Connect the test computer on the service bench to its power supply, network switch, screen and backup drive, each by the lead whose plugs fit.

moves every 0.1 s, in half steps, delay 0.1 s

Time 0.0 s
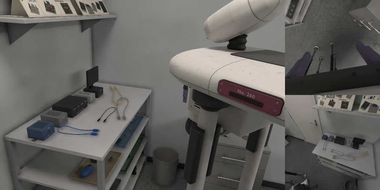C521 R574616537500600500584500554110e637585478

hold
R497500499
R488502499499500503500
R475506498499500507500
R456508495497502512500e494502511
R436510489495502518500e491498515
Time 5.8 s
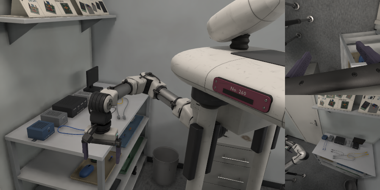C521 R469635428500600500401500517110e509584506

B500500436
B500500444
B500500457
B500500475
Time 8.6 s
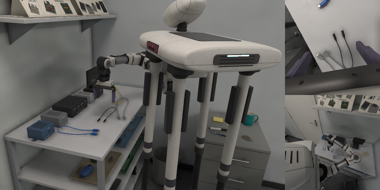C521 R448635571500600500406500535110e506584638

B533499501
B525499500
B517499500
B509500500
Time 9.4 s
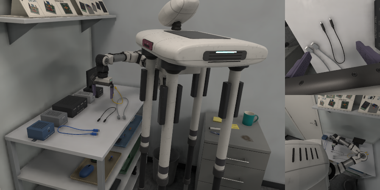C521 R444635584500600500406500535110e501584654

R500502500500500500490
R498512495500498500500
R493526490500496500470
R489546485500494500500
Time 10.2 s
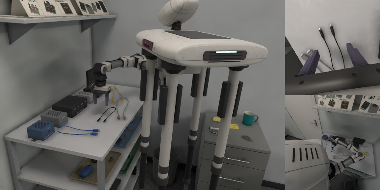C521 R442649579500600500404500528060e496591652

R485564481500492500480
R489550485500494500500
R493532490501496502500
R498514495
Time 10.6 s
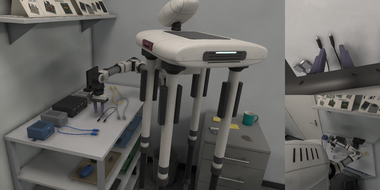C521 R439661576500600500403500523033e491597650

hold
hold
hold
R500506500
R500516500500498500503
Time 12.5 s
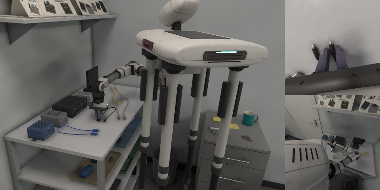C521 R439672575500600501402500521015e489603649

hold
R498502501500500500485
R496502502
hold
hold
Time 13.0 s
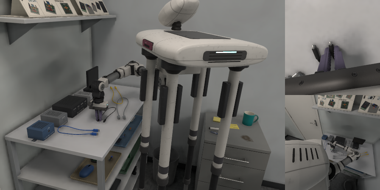C521 R439672575500600500402500521010e489603649

hold
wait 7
R498494501500506500500
R495484502500512500500
R492474501500518500500e497484499
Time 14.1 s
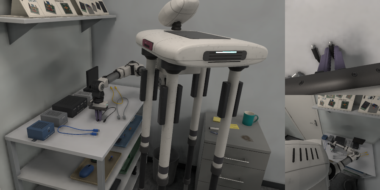C521 R438672575500600500403500523010e489603649

R490472502500524500500
R488480503500526500500
R486488504500528500500
R486492504500528500500
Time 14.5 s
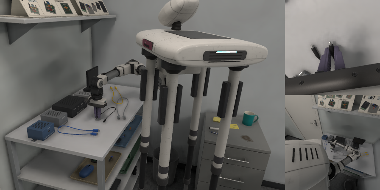C521 R436667575500600500407500538010e489601648

R486494504500530500500
R486494504500530500500e497496499
R486494504500530500500
R485496505501528502500
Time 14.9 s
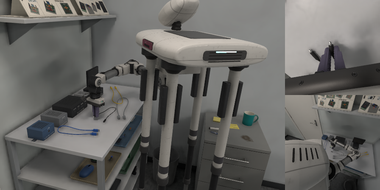C521 R434666576500600500417500556010e488600648

R485498505501528502500
R485496505498530501500
R485496505498530501500
R485496505500528500500
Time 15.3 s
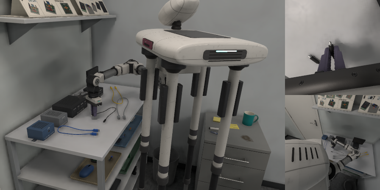C521 R430665577499600500431499572010e487601647

R486496502500528500500
R484498503500530500500
R484498503500530500500
R485498505500528500500
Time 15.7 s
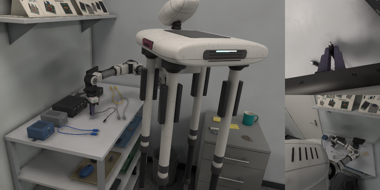C521 R427664578500600500448500585010e486601646

R483498505500528500500
R483500505500530500500
R483502505500530500500
R483502505500528500500
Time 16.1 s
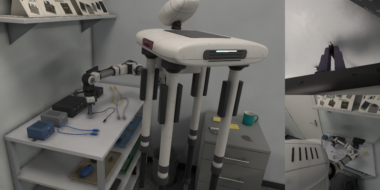C521 R424664579500600500467500594010e485602645

R483500505500528500500
R480500504500530500500
R480500504501530502500
R478502505501530502500
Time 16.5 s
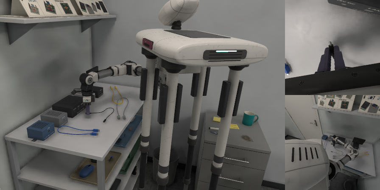C521 R420664580500600500487500599010e484603644

R478502505500528500500
R476502506500528500500
R476502506500528500500
R480502504500526500500
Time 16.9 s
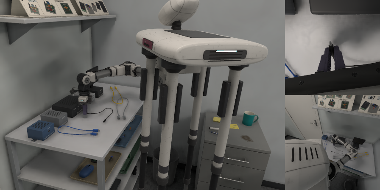C521 R415665581500600500508500600010e482604643

R484502503498522501500
R487500501501516502500e494470496
R490500502501512502500
hold
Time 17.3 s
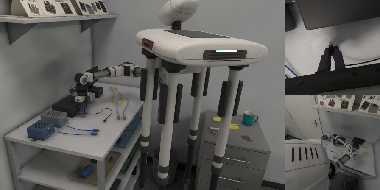C521 R412665582500600500524500597010e480602641

R498502501
hold
hold
hold
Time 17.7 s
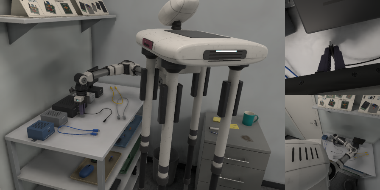C521 R411665582499600500526500596010e480601641

R495500502
R488498508499502498500
R480498509
R475498509
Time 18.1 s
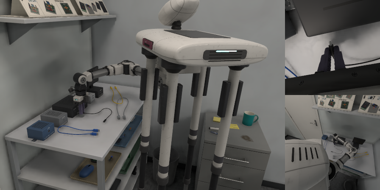C521 R409665583500600500527500596010e479601641

R478500505
R485500505
R492500501501500502500
hold
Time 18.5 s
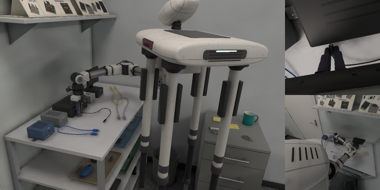C521 R405665584500600500527500596010e478601639

hold
hold
R499500503
R496500502
R495500502
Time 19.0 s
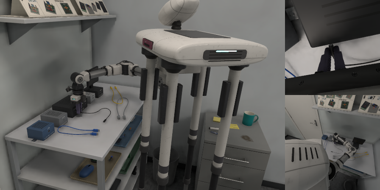C521 R405665584499600500527500596010e478601639

R495500502
R493500503
R493500503
R495500502
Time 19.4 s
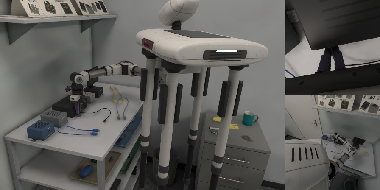C521 R404665585500600500527500596010e477601638

hold
R497498503
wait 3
R496498502
R495498502
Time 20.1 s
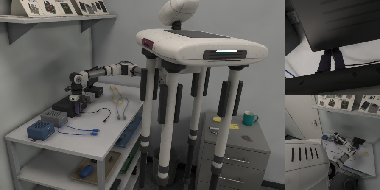C521 R403665585500600500527500596010e477602638

R493498503
R491498504
R489498505
R487498506
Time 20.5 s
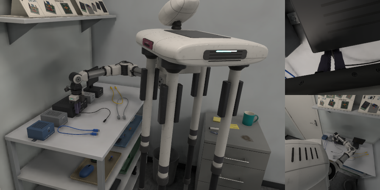C521 R403665585500600500527500596010e476602638

R487498506
R491498504
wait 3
R493498503
hold
R491498504
hold
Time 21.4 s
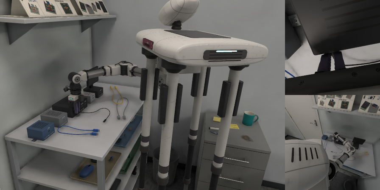C521 R402665585501600500527500596010e476602637

R489498505
Re498492501
hold
hold
R491498504
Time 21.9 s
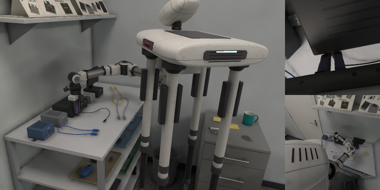C521 R402665585501600500527500596010e475601637

R493498503
R495498502
R497498503
R499498503
hold
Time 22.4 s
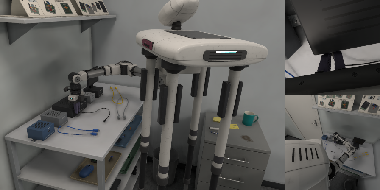C521 R402665585500600500527500596010e476601637

hold
R501498502
hold
R503496501
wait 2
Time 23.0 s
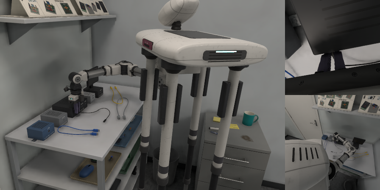C521 R402665585499600500527500596010e476601637

R503496501500500500514
R503496501500500500505
hold
hold
R499500498500500500506
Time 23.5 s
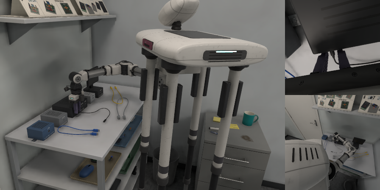C521 R402664586499600500527500596016e476601638

R497502499
hold
R498500501
hold
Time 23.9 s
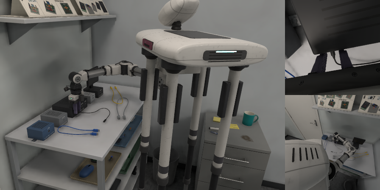C521 R402665586499600500527500596029e476601638

hold
hold
R506484499
R510468498
R514468496500498500500
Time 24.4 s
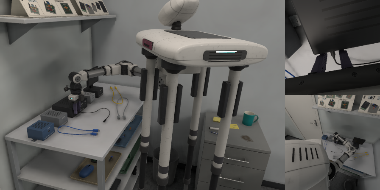C521 R402664585499600500527500596029e476601638

R518482496502496499500
R522492495502490499500e510486509
R524494496500486500500
R525494493499480498500
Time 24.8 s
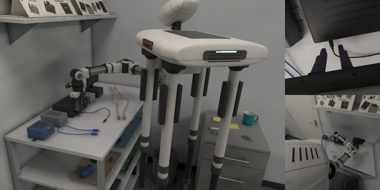C521 R405659585499600501523500597029e478598639

R524494494499474498500
R525498491500470500500
R525498493500466500500
R527498492500464500500
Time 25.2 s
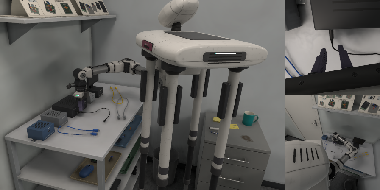C521 R411658583500600500506500600029e480597641

R527498492500462500500e510492509
R529498491500462500500
R530498493500462500500
R530500493499464498500
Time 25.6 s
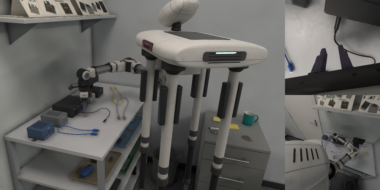C521 R416657582499600500479500598029e483596643

R530500493499464498500
R529500491500466500500
R528502490500468500500
R526502490502470499500e507496506
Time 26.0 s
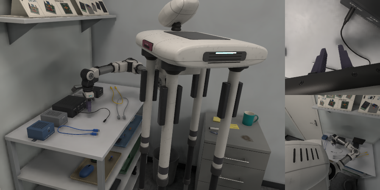C521 R423657580499600500455500589029e485598646

R529502491502470499500
R529502491500470500500
R530504493500468500500
R529504491500468500500
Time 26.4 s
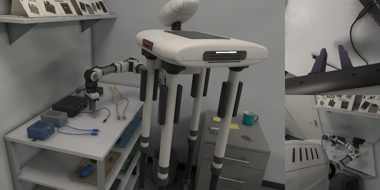C521 R429658578499600500437499577029e487597647

R531504491499470498500e510498507
R534506492499470498500
R532506492500470500500
R532510492500470500500
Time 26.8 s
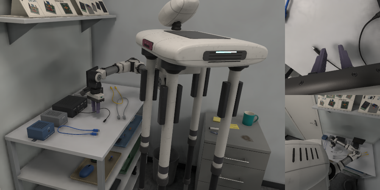C521 R435659576500600500421500561029e490598649

R532512492500470500500
R532512492500470500500
R531512491500472500500
R531516491500472500500
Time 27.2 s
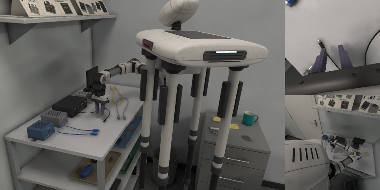C521 R442661575499600500410499543029e492599650

R527522492500474500500e506504504
R522534495502480499500
R518546496502486499500
R510544498500492500500
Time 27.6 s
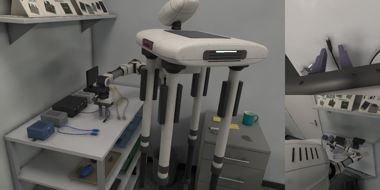C521 R447666573499600500403499526029e493601651

R504532498
hold
R499506498
hold
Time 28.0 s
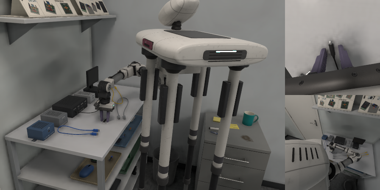C521 R449672573499600500403499522029e493605651

hold
R500502500500500500471
hold
hold
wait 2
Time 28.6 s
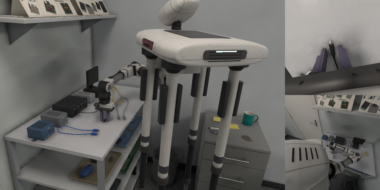C521 R449672573500600500402500522019e493605651

hold
hold
hold
R493488499500506500500
R488474497500514500500
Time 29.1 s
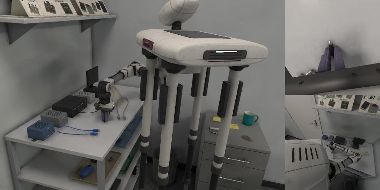C521 R449672573500600500403500522010e493605651

R484468494500520500500
R483474490500522500500
R478482486500526500500e479488487
R473488484500528500500
